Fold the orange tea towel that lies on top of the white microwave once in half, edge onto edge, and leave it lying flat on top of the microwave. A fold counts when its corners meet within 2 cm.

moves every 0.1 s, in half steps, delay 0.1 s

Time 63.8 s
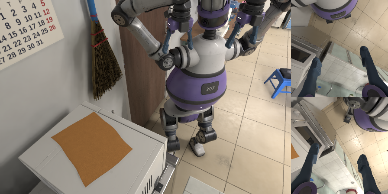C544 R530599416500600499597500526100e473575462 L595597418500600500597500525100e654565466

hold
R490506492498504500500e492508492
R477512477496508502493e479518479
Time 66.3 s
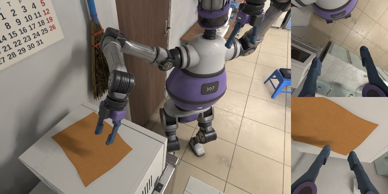C544 R455642335463585464572502430047e460596434 L594597418500600500597500525100e654565466

R477510473492508502500
R492502490496502500497
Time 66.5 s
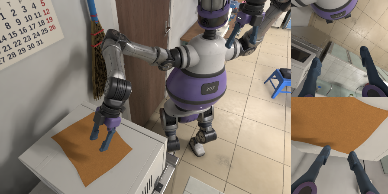C544 R452643332461584463569500428047e461597431 L595597418500600500597500525100e654565466

hold
hold
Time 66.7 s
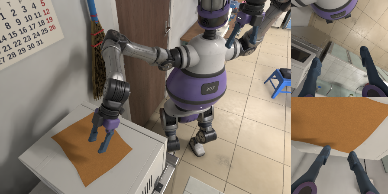C544 R452643332461584462569500428044e461597431 L595597418500600500597500525100e654565466

R500500500
hold
hold
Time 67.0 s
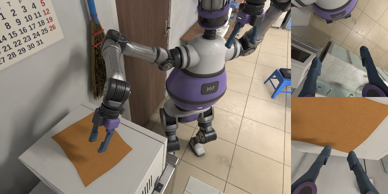C544 R452643332461584462569500428044e461597431 L595597418500600500597500525100e654565466

R500504500
R496518494
R492536490
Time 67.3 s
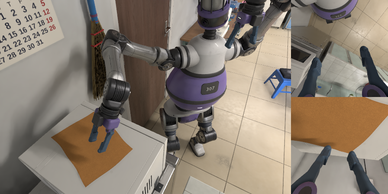C544 R452644331461584462569500428044e461597431 L595597418500600500597500525100e654565466

R492546490
R494546494
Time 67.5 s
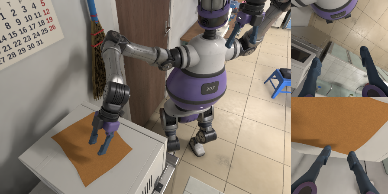C544 R451648330461584462569500428044e461599430 L595597418500600500597500525100e654565466

R496538498
R498526500
